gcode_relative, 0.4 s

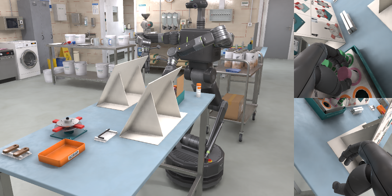R 359 -233 991, 0 0 -100, 78 63 0, 45, tips 15 17 124, 24 78 125, 6 77 125, -10 40 66, -22 39 60. L 540 78 954, 0 0 -100, -95 -32 0, 23, tips 15 -28 124, 24 -66 125, 6 -67 125, -10 -43 56, -22 -41 51. Base. Camera 1825 1023 1380, -72 -62 -30, -65 76 -1

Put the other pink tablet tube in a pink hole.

T1 G91 G1 X0.0 Y0.0 Z0.0 A0.0 B0.0 C0.0 S45.6
T2 G91 G1 X0.1 Y-0.1 Z-2.5 A0.0 B0.0 C0.0 S7.9
